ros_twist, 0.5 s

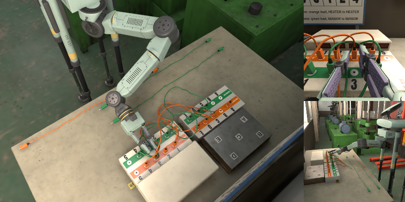R 848 -143 95, 98 0 -20, 0 -100 0, 21. Base. Camera 1114 -344 1009, -41 32 -86, 60 80 1

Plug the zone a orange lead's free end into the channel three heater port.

twist: {linear: {x: -0.051, y: -0.001, z: 0.040}, angular: {x: 0.00, y: 0.00, z: -0.01}}
gripper: {position: 0.021}
cmd_vel: {linear: {x: 0.000, y: 0.000}, angular: {z: 0.000}}
